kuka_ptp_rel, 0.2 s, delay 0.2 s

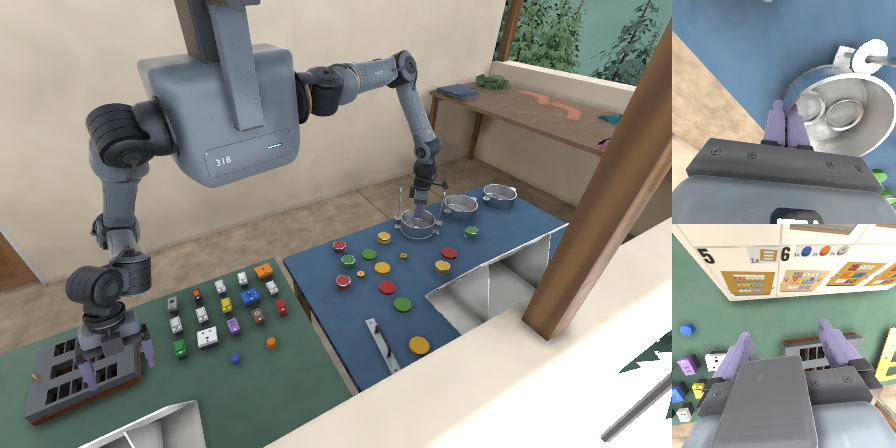R joints -33 16 13 139 51 -103 -51, 249 -427 182, 17 -18 -97, -1 -98 18, 94. L joints 68 102 -132 92 -25 2 -60, 104 648 39, 0 0 -100, 65 -76 0, 7. Torso joints 539. Base. Camera 824 -267 835, -66 46 -60, 59 81 -3

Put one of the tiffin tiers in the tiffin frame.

L: GRIP(26.1)
